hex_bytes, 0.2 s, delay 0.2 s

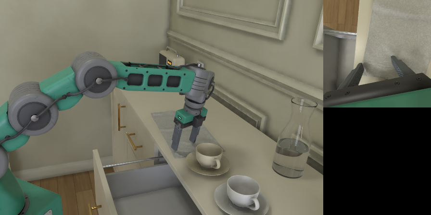R 102 526 914, -12 98 15, 77 0 64, 80. Camera 1418, 2 39 92, 100 -4 0

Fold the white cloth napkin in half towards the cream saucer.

7FB7F381680780680045F
